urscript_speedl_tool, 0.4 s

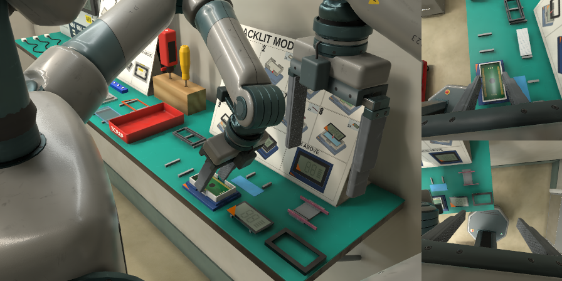R 157 321 486, 0 100 0, 43 0 -90, 128. L -4 517 716, -32 86 39, 78 0 63, 54. Camera 550, -1 50 86, 100 1 0

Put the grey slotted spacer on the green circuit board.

speedl(in_tool([0.000, 0.000, 0.000, 0.00, 0.00, 0.00]), a=5) # right
rq_move(0) # right
speedl(in_tool([0.005, 0.001, -0.009, 0.00, 0.00, 0.00]), a=5) # left
rq_move(127) # left
